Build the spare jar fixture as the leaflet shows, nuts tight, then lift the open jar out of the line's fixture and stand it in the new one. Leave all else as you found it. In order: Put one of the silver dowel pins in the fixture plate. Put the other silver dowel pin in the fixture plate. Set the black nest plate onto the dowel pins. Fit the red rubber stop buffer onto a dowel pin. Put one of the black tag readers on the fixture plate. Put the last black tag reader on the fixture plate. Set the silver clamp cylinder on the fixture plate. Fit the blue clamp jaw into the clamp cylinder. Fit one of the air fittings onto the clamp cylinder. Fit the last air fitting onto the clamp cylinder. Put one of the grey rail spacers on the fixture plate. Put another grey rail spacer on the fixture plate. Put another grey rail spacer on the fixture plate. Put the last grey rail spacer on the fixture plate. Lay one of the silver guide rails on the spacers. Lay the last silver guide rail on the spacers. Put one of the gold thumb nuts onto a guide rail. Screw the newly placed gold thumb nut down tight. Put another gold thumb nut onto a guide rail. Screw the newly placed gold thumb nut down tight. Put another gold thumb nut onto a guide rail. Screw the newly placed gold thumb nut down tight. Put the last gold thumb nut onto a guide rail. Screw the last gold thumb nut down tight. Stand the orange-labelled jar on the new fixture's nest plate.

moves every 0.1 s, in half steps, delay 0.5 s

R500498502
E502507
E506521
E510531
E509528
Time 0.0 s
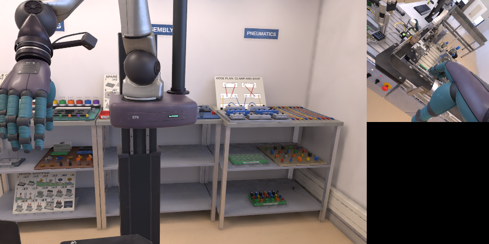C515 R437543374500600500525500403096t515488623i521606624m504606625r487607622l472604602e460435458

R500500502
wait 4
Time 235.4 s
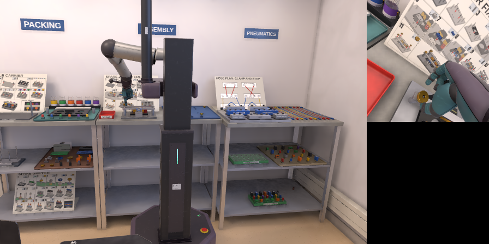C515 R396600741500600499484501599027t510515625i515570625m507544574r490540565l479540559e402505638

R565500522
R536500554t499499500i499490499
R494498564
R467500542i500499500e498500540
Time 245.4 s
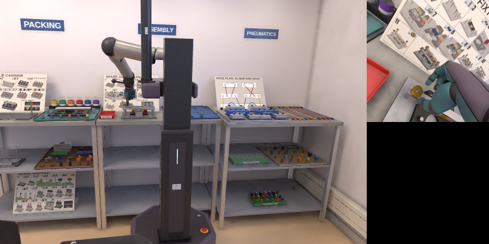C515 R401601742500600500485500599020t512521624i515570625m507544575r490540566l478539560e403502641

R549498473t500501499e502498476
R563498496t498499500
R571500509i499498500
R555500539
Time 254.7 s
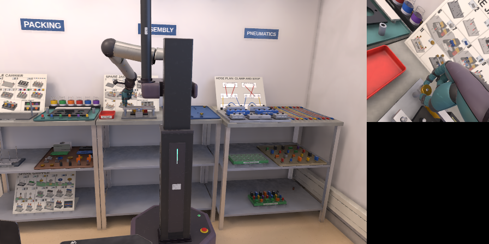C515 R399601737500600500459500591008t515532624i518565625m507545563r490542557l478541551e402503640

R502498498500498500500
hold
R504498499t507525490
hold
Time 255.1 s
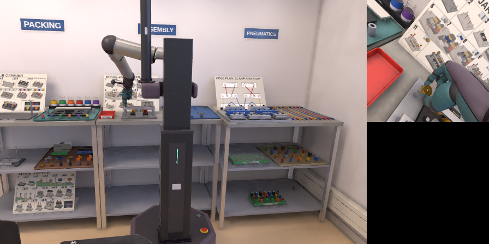C515 R399601737500600500469500595008t514532624i517565625m507545563r490543556l478542551e403499640

hold
R506498499500508500500t508530487i504469486
R506498499500516500500t508536482i505464481
R508498499500522500500t508537481i506463480
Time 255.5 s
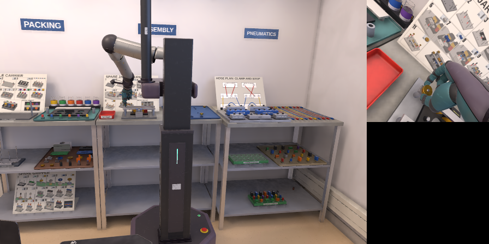C515 R399601737500600500468500595008t514532624i517564625m507545563r490543556l478542551e403499640

R508498499502526500500
R509498497500526500500e514456526
R508498499502526500500e514456526
R506498499500520500500e512464524
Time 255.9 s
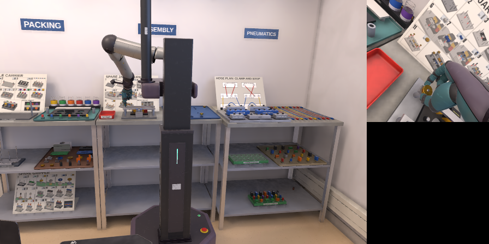C515 R398601737500600499471500596007t516532624i516564625m507545563r490543556l478542551e403498641

R509498497500516500500e508480515
R512498498500512498500t497528485i506464481
R514498488498510498500t494510495i506467481e501498496
R514498488500510498500t494508496i506467482e499502494
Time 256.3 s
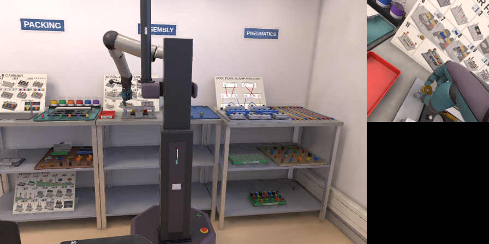C515 R398601737499600500483500599007t516533624i516564625m507545563r490543556l478542551e405492644

Rt494509495e499504496
R514500490500506500500t495510495i507465481
Rt495511494i507465480
R514500488i507465479
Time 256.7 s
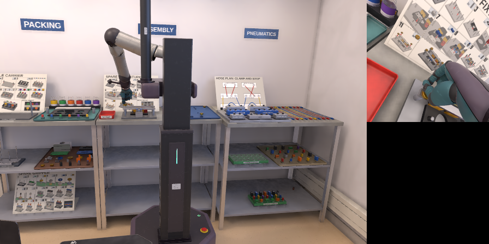C515 R398601739499600500491500600000t526558613i517558623m507545563r490543556l478542551e406490646

Rt494507496i506468483m500501498r500501499l500501499
Rt493500500i505475489m500501497r500501498l500501498
R505498497500500500500t492493503i502483494
Rt492486505i501491497m500501498r499501498l500501498
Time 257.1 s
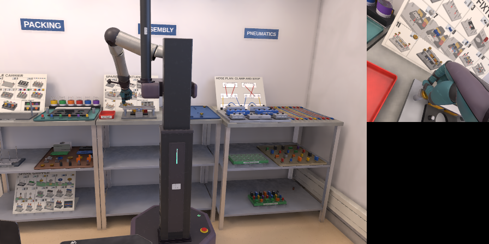C515 R397601739499600501494499600000t526559614i516558624m507545563r490543556l478542551e406490645

Rt491480507i500499500l500500499
Rm500499503r500500502l501499502
Rm499498505r500499504l501498504
Rt492486506i500498500m499498506r500498505l501498505
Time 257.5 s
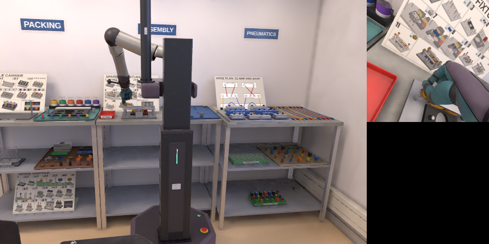C515 R397601739499600501495499600000t525556616i516558625m507546560r490543554l478543549e406490645

R509500493t492484506i500501500m500499505r500499504
R509496493t491476507i499508501m500499505r500499504l500499503
R509494493t491470507i499514500r500499503l500499504
R509494491t491469507i500514500m500498505r500497504
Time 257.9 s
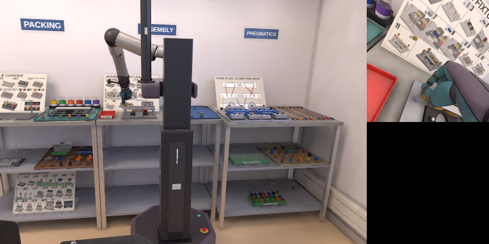C515 R397601739499600502495498600000t524551617i516558625m507545562r490543555l478542550e406491645

R510496489t489468505i500509499r500498504l500500503
Rt488473503m500499503
Rt496491500m500501503l501500502
Rt501503500r500501501
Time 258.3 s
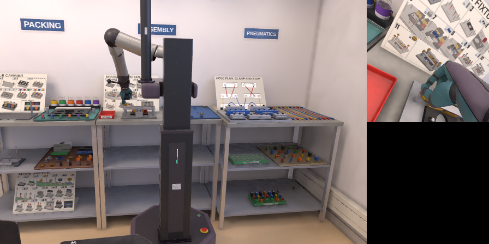C515 R397600740498600502495498600000t524545619i515565626m506544569r490541561l478540555e406490645

Rr500501501
Rt502505500r500501501l500499501
Rt501503500i500499500
R503500496500492502500t501504500i500497500e507482519
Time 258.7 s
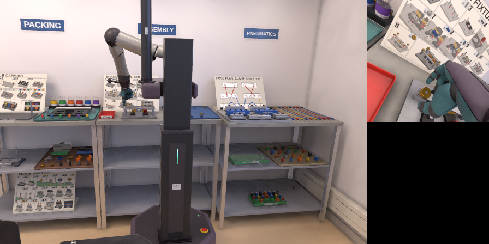C515 R398600739499600501495499600031t512512624i515574625m506542573r490539565l478540558e406490644

R505500495500484500500t500501500i500500501e515468535
R509502495498478500500t500506499i500495499
R511502496498474498500t500501500i500499500e493518491
R509502493500472498500t501507499i501492499m500500499l501500499
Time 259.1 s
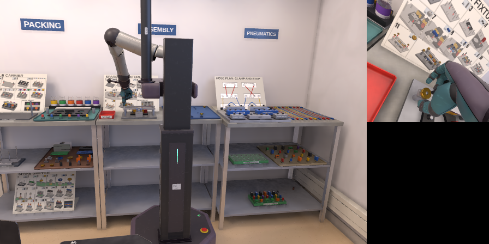C515 R398600739499600501495499600025t515518624i515574625m507543574r490540566l478539560e406490644

R505500493500470500500t500499501i500501501m500501500l501500500
R505498495500462500500
R505498497500444500500
R504498499500436500500t500506500i500494500
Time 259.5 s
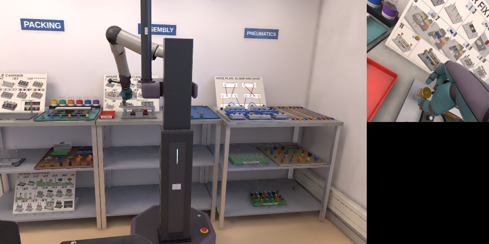C515 R398600738499600500485500599019t515523624i515571625m507543574r490540566l478539560e407489647

R500500500502450502500
R502500500t500506500i500493500
Rt500505500i500499500
Rt500505499
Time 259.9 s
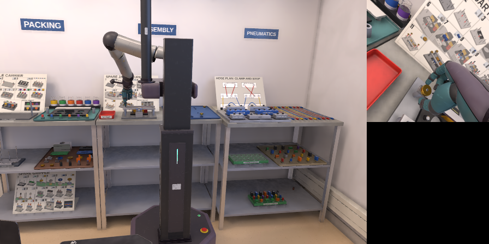C515 R399601737500600499465501594020t515522625i515571626m507544574r490540566l479539560e404498641

Rt500508498i501489497m500500499r500500499l500500499
Rt501517494i503477492m500500497r500500497l500500498
Rt502526490i505468487l500500497
R502500498m500500497r500500497
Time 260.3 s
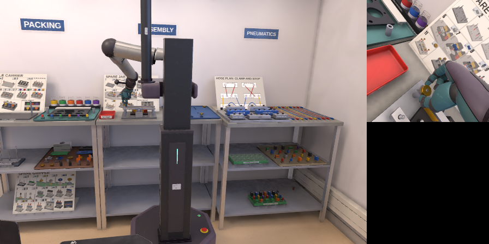C515 R399601738500600500446500584011t515529625i515567626m507544574r490540566l479539560e402505642

Rt503526490m500500497r500500497l501501497
Ri504471488m500500497r500500497
Rm500500497r500500497l501501498
Rm500500497r500500497l500500498
hold
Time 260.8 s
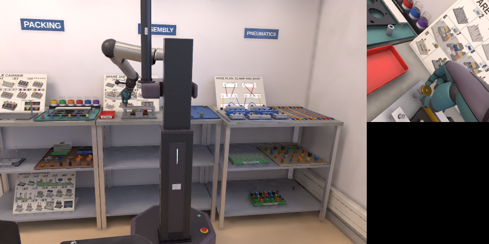C515 R399601738499600500446499584008t515531624i517565626m507544571r490540563l479539557e402505642

Rm500500497r500501498l500500498
R502500498500504500500
R502500498500516500500m500500497r500501498l500501498
R502500498500526500500
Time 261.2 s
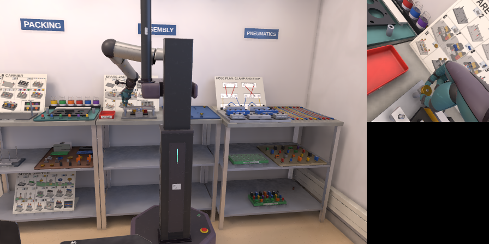C515 R399601738499600500446499584008t515531624i515565625m507544567r490540559l479540554e402505642

R502498498500534500500
R502498498500536500500t505526489m500501499r499502499l500501500
R504500499500538498500
R506500499500538498500
R508500499500540498500
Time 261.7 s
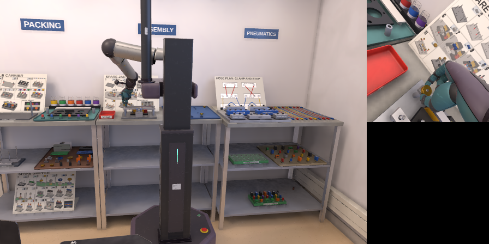C515 R399601737499600500451500587008t514531624i515565625m507544563r490541557l478541551e402504641

R510502498500538498500
R514504498500532498500
R504498499500498500500
hold
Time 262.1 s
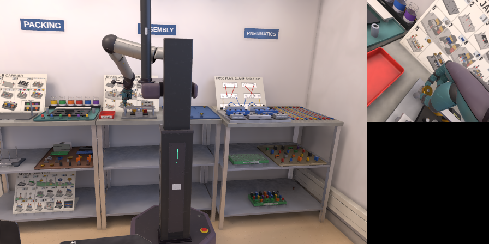C515 R398601737499600500469500595008t515532624i515564625m507545562r490543556l478542551e404497642

hold
hold
hold
R510500498500508500500
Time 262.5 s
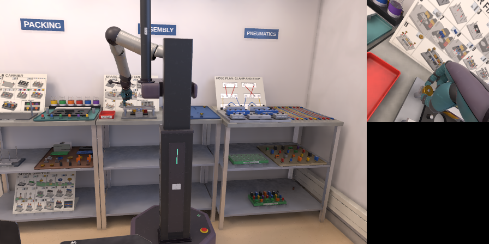C515 R398601737500600499484500599008t513532623i515564625m507545562r490543556l478542551e407487648

R516504498500518498500t506534484i507463481
R523514495498524498500t507536482i508461479e547416604
R517504497500526498500t507536482e582386648
R510498500500526500500e585402645
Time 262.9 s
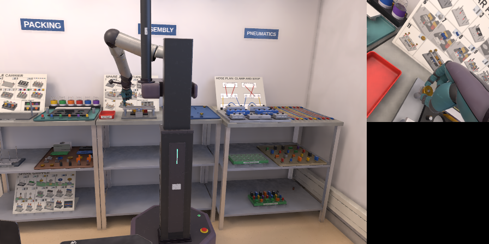C515 R398601737500600500478500598007t514532623i515564625m507545562r490543556l478542551e406491645

R508496499500526500500
R510496500500526500500
R512498498500526498500t508537481
R512498498500522498500
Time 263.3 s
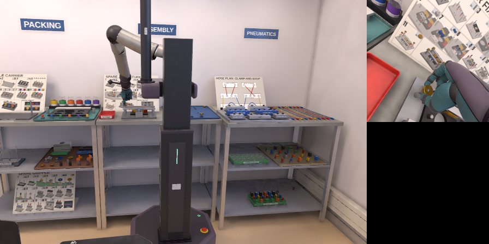C515 R398602737500600500488500599007t514533623i517564625m507545562r490543556l478542551e411481656

R514500498500518498500
R518500499498514498500t503532483
R521500497498512498500
R520500491498510498500t496515492i506465480
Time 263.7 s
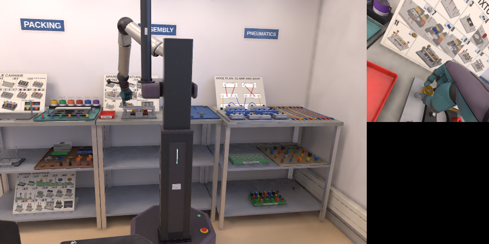C515 R398601737499600500501500600006t512533623i517564625m507545562r490543556l478542551e420473669

R520500491498512498500t497515492
R520500491498516498500t497516491
R520500491498520498500
R520502491500524498500
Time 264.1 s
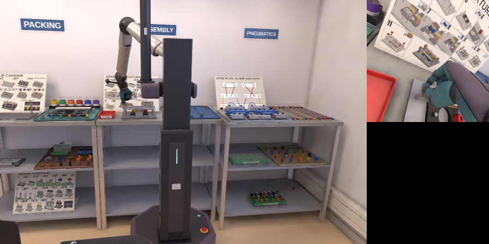C515 R397601738499600500509500600000t523552616i517557624m507545562r490543556l478542551e421472672

R520502489498524498500
R518502487498520498500
hold
hold
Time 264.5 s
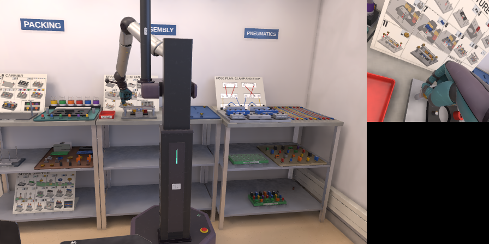C515 R397601739499600500516500599000t524553617i517556624m507545562r490543556l478542551e422472674

hold
hold
R520498487t497515491
R520496487500500500500t494505497i503478488m500500502r500499502l500499501
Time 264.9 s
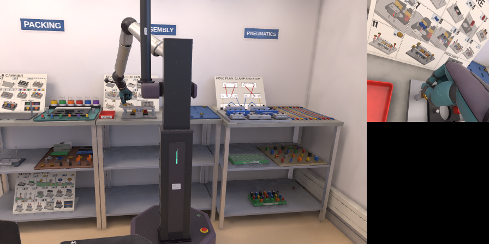C515 R397601739499600501526500597000t524552617i518555624m507545562r490543556l478542551e423473676

R520494487t491484505i499500498m499498507r500499503l501499502
R518494487t491468507i498516501m499497509r500498508l501498507
R518494489t490466507i497520502m500499508r500499505
Rt487463506i497518501m500499504
Rt487472501i499507500m500500502r500500502l500499502
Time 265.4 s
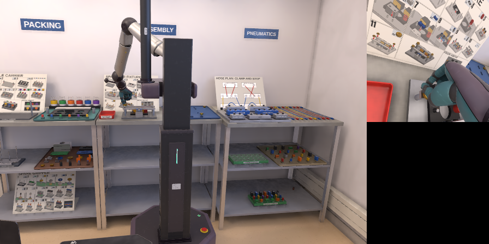C515 R397601739498600500527500596000t524552617i518556624m507545563r490543556l478542551e423473676

Rt498494500i500499500m500501502r500499503l500500501
Rt502505500r500500502l500500501
Rt503509500r500500502
Rt502506500r500500501
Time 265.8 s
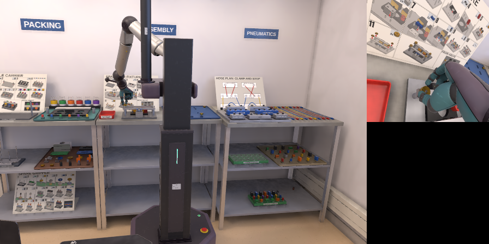C515 R400600737499600501527500596023t516521624i515575626m506543572r490541563l479540558e423472675

hold
R500498498
hold
hold
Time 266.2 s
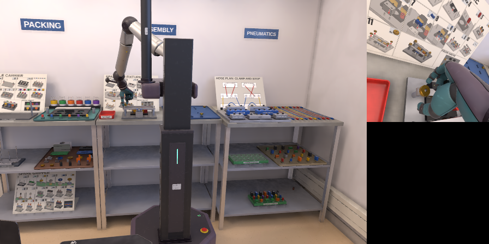C515 R399600737499600500527500596027t514516624i515574626m506544574r490540565l478539559e423472675

hold
R502500500500470500500t500503500i500497500e491500480
R500500500500442498500t501506499i501492499m500500499r500500499
R503500496500436498500t500503500i500498500m499500500r501500500
R503500494500446498500t501508499i501491498m500500499r500500499
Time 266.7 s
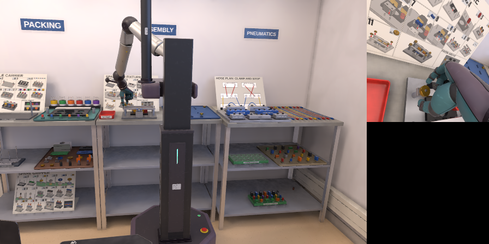C515 R399600737499600500527500596025t515519624i515574626m506544574r490540566l478539559e423472675

R505500495498462498500t500499500i500502500m500500501r500500501e469518453
R507500495498468498500i499503500e497500495
R507500497498472500500t499496501i499505501
R507500497500472500500
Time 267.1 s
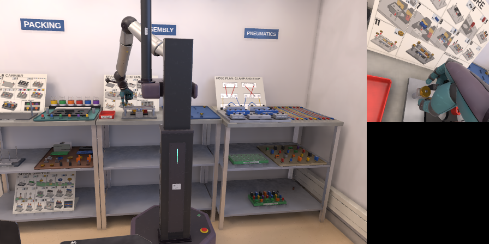C515 R399600738499600501509499600018t515523624i516569625m506544574r490540566l478539559e421472671

R502498498500470502500
R500498498500456502500
R498496498500440502500
R498494500500438502500t500507500i500495500
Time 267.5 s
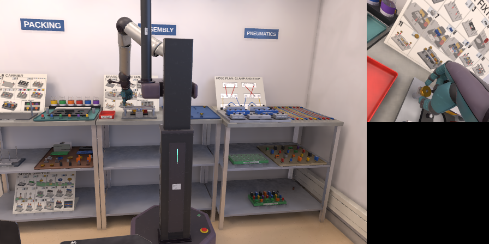C515 R399601737501600500487500599019t515523624i515570625m506544575r490540566l478539559e419473668

R498496500502454502500
Rt500506500i500495500
R500500498t500505500i500495500
R500500498500496502500t500502500i500495500
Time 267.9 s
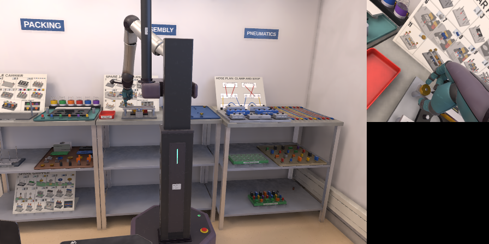C515 R400601737501600499468501595020t515522625i515571625m506544575r490540567l478539559e432468684

Rt501505499i501495499m500500499r500500499
Rt502516495i502485495m500500497r500500497l501500498
R502500498t503526490i504476490
Rt503528489i504474489m500500497r500500497l501500497
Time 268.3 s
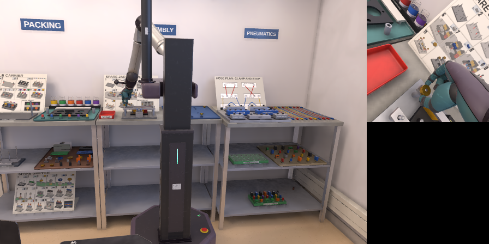C515 R399601737501600500447500585012t515528625i515567626m506544575r490540567l478539559e441468693

Rt504529489i505473489m500500497r500500497
Rm500500497r500500497l500500498
Rm500500497r500500497l500500498
Rm500500497r500500497l500501498
